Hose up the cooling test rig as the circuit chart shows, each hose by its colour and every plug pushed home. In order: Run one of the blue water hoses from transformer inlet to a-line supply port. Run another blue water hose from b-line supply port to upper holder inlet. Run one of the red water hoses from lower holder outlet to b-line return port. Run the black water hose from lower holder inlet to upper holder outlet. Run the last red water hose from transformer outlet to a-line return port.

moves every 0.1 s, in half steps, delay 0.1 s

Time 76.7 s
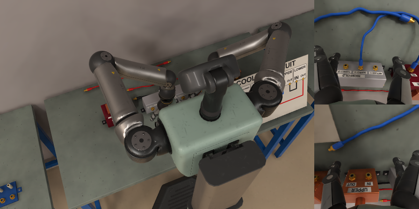C557 R551829470497600508408500462126t500425645i523603629m500573647r477603629e616720474 L495818439497600508407500464126t500576645i523399631m500427647r477398629e436706427

R477498519 L477498519 B486494500
R476498523 L476498523 B485494500
R477498521 L479498522 B486494500
R477498521 L477500519e490494494 B486494500
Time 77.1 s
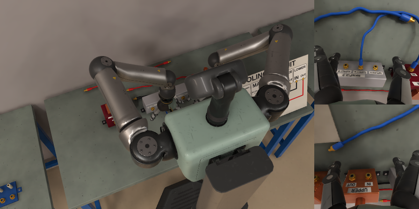C557 R551829470497600508407500462126t500425645i523603629m500573647r477603629e616720471 L495818440497600508407500464126t500576645i523399631m500427647r477398629e437706420

R476500523 L476500523 B485494500
R477498521 L477498521 B485494500
R479496520 L477498519 B485494500
R479496520 L477498519 B486494500
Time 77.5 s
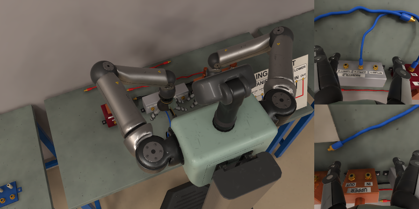C557 R551829470497600508407500462126t500425645i523603629m500573647r477603629e616720467 L495818440497600508407500464126t500576645i523399631m500427647r477398629e440705413

R479498520e476496506 L479498520 B487494500
R479500520 L479500520 B487494500
R481500516 L481500516 B488495500
R484498513 L483498515 B489496500
